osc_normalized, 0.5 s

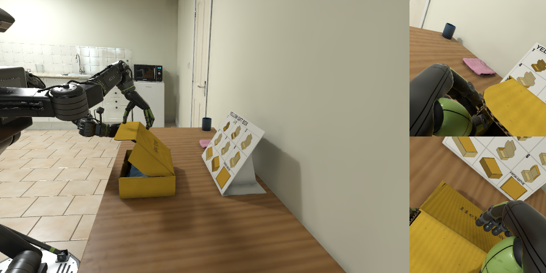R 526 50 242, -22 -1 -98, 98 1 -22, 80, tips 15 -1 125, 21 94 126, 4 95 125, -12 95 122, -28 96 107. L 531 150 157, 87 -32 -38, -40 -90 -16, 0, tips 16 -37 124, 21 -53 126, 4 -51 125, -12 -46 121, -28 -49 110. Base. Camera 593 -999 511, 21 93 -29, 98 -20 5

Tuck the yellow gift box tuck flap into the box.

[-0.024, -0.017, -0.075, 0.000, 0.000, 0.000, -0.67, 0.000, 0.000, 0.000, 0.000, 0.000, 0.000, 0.000, 0.000, 0.000, 0.000, 0.000, 0.000, 0.000, 0.000, 0.000, -0.110, -0.001, 0.012, 0.000, 0.000, 0.000, 0.70, -0.002, 0.142, 0.023, 0.007, -0.141, 0.024, 0.000, -0.075, 0.002, -0.003, -0.098, 0.003, -0.006, -0.088, 0.003, 0.000, 0.000, 0.000]
